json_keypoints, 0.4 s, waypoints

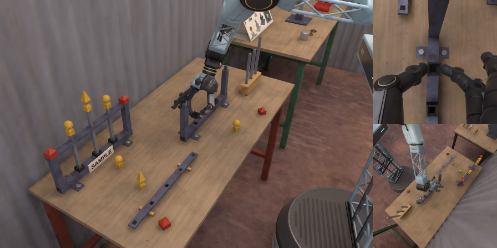R 758 -49 90, 20 47 -86, 94 -33 4, 22, tips 0 -25 175, 30 95 176, 0 21 177, -30 94 176. Base. Camera 519 1135 964, 18 -77 -61, -97 -23 0
{"arm": {"points": [734.1, -105.4, 193.1, 738.3, -42.4, 88.9, 778.1, -56.3, 90.7], "thumb": [0.0, -24.9, 175.1], "index": [30.3, 94.6, 176.5], "middle": [0.0, 20.7, 177.3], "ring": [-30.3, 94.4, 176.0]}, "base": [0.0, 0.0, 0.000]}

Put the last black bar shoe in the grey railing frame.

{"arm": {"points": [734.2, -105.8, 177.4, 745.5, -45.5, 73.3, 771.7, -54.7, 74.5], "thumb": [0.0, -14.5, 171.5], "middle": [0.0, 4.8, 171.4], "ring": [-30.3, 94.5, 175.7]}, "base": [-0.5, 0.0, 0.000]}
